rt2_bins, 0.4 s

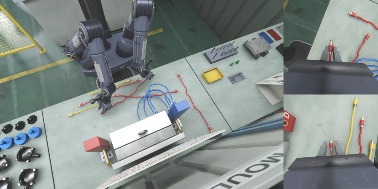R 457 -195 69, 13 -48 -87, -96 -27 0, 26. L 346 235 87, -9 50 -86, 96 26 5, 15. Base. Camera 819 -55 1019, -35 16 -92, 39 92 1

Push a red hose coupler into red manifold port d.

0 128 147 120 128 128 128 194 125 144 92 131 139 129 255 128 128 128
